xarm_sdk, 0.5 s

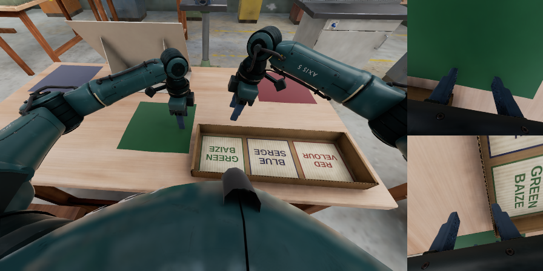R 496 -20 92, -1 18 -98, -100 -10 -1, 52. L 480 155 33, 0 -1 -100, 100 9 0, 55. Base. Head 10 52. Camera 103 12 443, 61 11 -79, 17 -98 0
right.set_servo_cartesian([495.7, -20.4, 91.6, -179.7, 10.1, -84.3])
right.set_gripper_position(403)
left.set_servo_cartesian([480.3, 154.8, 33.1, 179.9, 0.6, 95.1])
left.set_gripper_position(423)
base.move(0.0, 0.0, 0.0)
head.move(10.0, 52.0)

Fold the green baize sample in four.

right.set_servo_cartesian([488.5, 55.9, 85.5, -179.6, 10.0, -84.3])
left.set_servo_cartesian([471.2, 223.1, 35.5, 180.0, 4.1, 95.6])
left.set_gripper_position(404)
base.move(0.0, 0.1, 0.0)
head.move(9.9, 51.9)
